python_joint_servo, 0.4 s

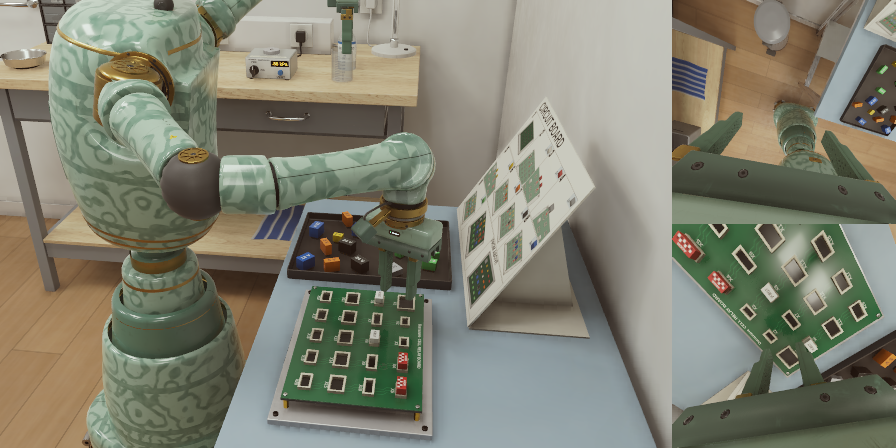R joints 86 61 -77 84 -133 111 106, 525 -423 86, 0 -1 -100, -86 50 0, 33. L joints 135 46 -98 107 163 -124 105, 428 211 317, 0 0 -100, 0 -100 0, 110. Torso joints 297. Base. Camera 460 -1265 654, -3 88 -48, 100 4 0
right.servo_j([1.497, 1.070, -1.338, 1.465, -2.319, 1.942, 1.846])
right.gripper.move(0.033)
left.servo_j([2.353, 0.801, -1.714, 1.861, 2.837, -2.171, 1.833])
left.gripper.move(0.110)
torso.move(0.297)
base.move(0.000, 0.000, 0.000)

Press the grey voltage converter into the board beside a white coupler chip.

right.servo_j([1.443, 0.910, -1.293, 1.604, -2.400, 1.997, 2.326])
